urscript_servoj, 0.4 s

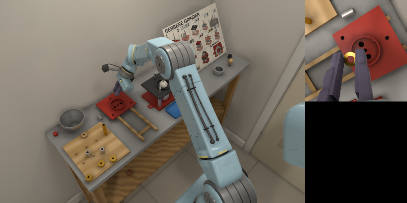R joints 18 51 2 77 22 67 50, 688 -77 935, 19 54 -82, 94 -33 0, 17. Torso joints 523. Base. Camera 19 331 1705, 49 -46 -74, -69 -73 0
servoj([0.3162, 0.8858, 0.0369, 1.3468, 0.3826, 1.1761, 0.8770])
rq_move(194)
set_torso([0.523])
set_base([0.000, 0.000, 0.0000])

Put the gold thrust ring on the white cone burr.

servoj([0.4603, 0.8485, 0.0479, 1.2470, 0.1614, 1.4849, 0.6779])
rq_move(255)
set_base([0.000, 0.000, 0.0002])
